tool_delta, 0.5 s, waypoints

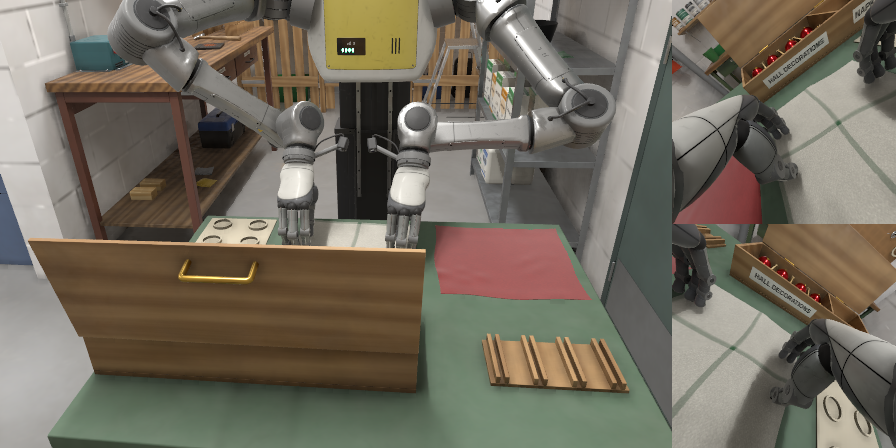R -74 514 914, 5 100 -4, -18 -3 -98, 50, tips 13 19 134, 25 84 135, 6 86 135, -11 84 132. L 102 513 881, -6 100 -2, 17 3 98, 50, tips 13 -19 134, 25 -84 135, 6 -85 135, -11 -85 131. Base. Camera 539, -1 47 88, 100 3 0

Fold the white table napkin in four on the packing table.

R500495508500500500509t499494500i500503500m500503500r500505500 L500504509500500500510t499505500i500496500m500496500r500496500
